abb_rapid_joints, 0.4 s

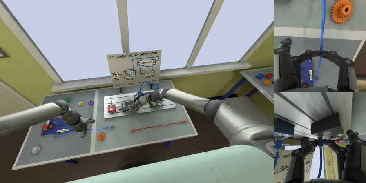R joints 43 33 -72 66 -28 5 -49, 628 -85 76, 37 64 -67, -87 50 0, 7, tips 0 -12 144, 23 78 145, 0 12 146, -23 84 143. L joints 64 48 -104 89 -55 -18 125, 464 299 49, 2 0 -100, -100 4 -2, 1, tips 0 11 129, 23 -82 143, 0 -7 131, -23 -92 138. Torso joints 925. Base. Camera 131 -13 845, 61 -11 -79, -18 -98 0
T_ROB_R: MoveAbsJ [42.8,32.7,-72.3,66.2,-27.5,4.9,-48.6], vmax, fine, tool0;
T_ROB_R: g_MoveTo 6.7;
T_ROB_R: Set_thumb [0.0,-12.5,144.1];
T_ROB_R: Set_index [23.0,77.5,144.9];
T_ROB_R: Set_middle [0.0,11.9,145.7];
T_ROB_R: Set_ring [-23.0,84.0,143.1];
T_ROB_L: MoveAbsJ [63.6,47.8,-103.9,88.9,-54.6,-17.6,125.5], vmax, fine, tool0;
T_ROB_L: g_MoveTo 0.6;
T_ROB_L: Set_thumb [0.0,11.0,128.5];
T_ROB_L: Set_index [23.0,-82.1,143.0];
T_ROB_L: Set_middle [0.0,-7.3,130.6];
T_ROB_L: Set_ring [-23.0,-91.8,138.1];
Set_torso [924.9];
Set_base [0.0,0.0,0.0];

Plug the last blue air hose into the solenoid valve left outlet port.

T_ROB_R: MoveAbsJ [42.7,32.8,-72.3,66.4,-27.5,4.7,-48.6], vmax, fine, tool0;
T_ROB_R: g_MoveTo 0.0;
T_ROB_R: Set_thumb [0.0,14.8,128.9];
T_ROB_R: Set_index [23.0,77.7,144.9];
T_ROB_R: Set_middle [0.0,-27.9,118.7];
T_ROB_R: Set_ring [-23.0,88.2,140.2];
T_ROB_L: MoveAbsJ [63.6,47.9,-103.8,89.3,-54.8,-17.8,125.7], vmax, fine, tool0;
T_ROB_L: g_MoveTo 0.5;
T_ROB_L: Set_thumb [0.0,7.9,127.0];
T_ROB_L: Set_index [23.0,-81.6,143.2];
T_ROB_L: Set_middle [0.0,-1.6,127.1];
T_ROB_L: Set_ring [-23.0,-91.0,139.0];
Set_base [-0.2,-0.2,0.0];
